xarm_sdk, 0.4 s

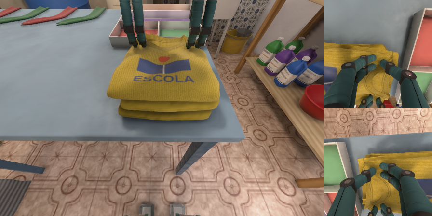R 494 -80 70, 2 0 -100, -100 2 -2, 8, tips 0 -13 145, 12 12 147, -12 12 146. L 500 57 70, 2 0 -100, 100 -1 2, 8, tips 0 13 145, 12 -12 147, -12 -12 147. Base. Head 0 54. Camera 181 0 208, 58 0 -81, 0 -100 0
right.set_servo_cartesian([493.8, -80.5, 69.6, -178.8, -0.2, -90.9])
right.set_gripper_position(51)
right.move_thumb(0.0, -12.7, 145.3)
right.move_index(11.5, 11.8, 146.7)
right.move_middle(-11.5, 12.3, 146.4)
left.set_servo_cartesian([499.5, 57.2, 70.1, 179.0, -0.1, 89.6])
left.set_gripper_position(51)
left.move_thumb(0.0, 12.8, 145.1)
left.move_index(11.5, -12.0, 146.8)
left.move_middle(-11.5, -11.8, 146.9)
base.move(0.0, 0.0, 0.0)
head.move(-0.1, 54.4)

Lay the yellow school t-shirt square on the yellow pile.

right.set_servo_cartesian([501.4, -80.7, 69.7, -178.8, -0.2, -90.9])
right.set_gripper_position(53)
right.move_thumb(0.0, -12.8, 145.6)
right.move_index(11.5, 12.3, 147.1)
right.move_middle(-11.5, 12.0, 147.1)
left.set_servo_cartesian([507.6, 56.3, 70.3, 179.0, -0.1, 89.5])
left.move_thumb(0.0, 12.9, 144.9)
left.move_index(11.5, -12.3, 146.3)
left.move_middle(-11.5, -12.1, 146.5)
base.move(-0.1, 0.1, 0.0)
head.move(-0.1, 54.3)
